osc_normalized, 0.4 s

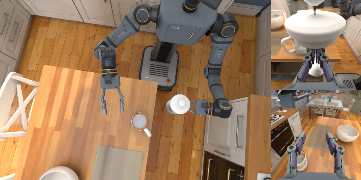R 595 -270 1337, 93 24 -26, 25 -97 0, 58. L 510 38 1140, 3 -97 -25, -100 -3 0, 4. Camera 625 -173 2062, -17 -3 -98, -16 99 0

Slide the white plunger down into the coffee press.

[0.000, 0.000, 0.000, 0.000, 0.000, 0.000, -0.10, 0.194, -0.103, 0.262, 0.006, 0.011, -0.017, 1.00]
